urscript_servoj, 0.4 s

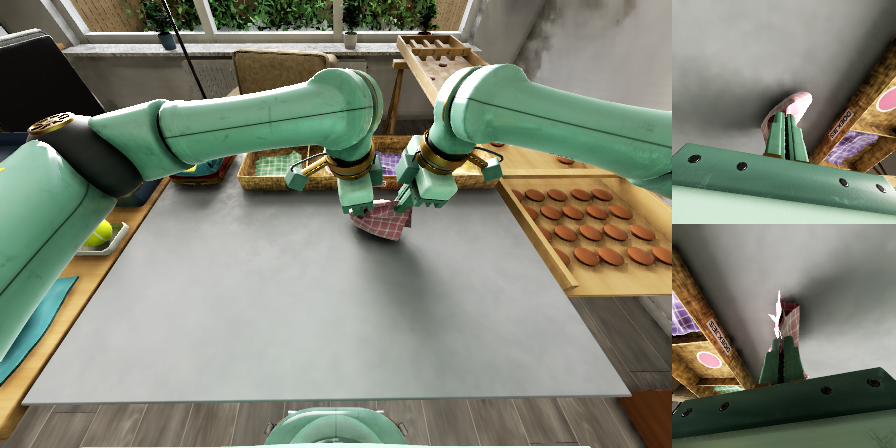R joints 105 42 -84 114 118 -100 9, 520 -129 882, 15 18 -97, -99 -4 -15, 3. L joints 104 11 -83 99 113 -105 34, 512 -42 883, 17 -16 -97, 98 9 16, 2. Torso joints 180. Base. Head 0 52. Camera 216 0 1205, 62 0 -78, 0 -100 0
servoj([1.8389, 0.7356, -1.4592, 1.9834, 2.0530, -1.7371, 0.1621]) # right
rq_move(247) # right
servoj([1.8228, 0.2000, -1.4444, 1.7196, 1.9761, -1.8402, 0.6006]) # left
rq_move(251) # left
set_torso([0.180])
set_base([0.000, 0.000, 0.0000])
set_head([-0.0017, 0.9007])

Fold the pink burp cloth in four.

servoj([1.9126, 0.6514, -1.4409, 1.8978, 2.0314, -1.7535, 0.2133]) # right
rq_move(250) # right
servoj([1.8820, 0.2515, -1.4001, 1.6859, 1.9843, -1.8705, 0.5142]) # left
rq_move(255) # left
set_head([-0.0034, 0.9005])
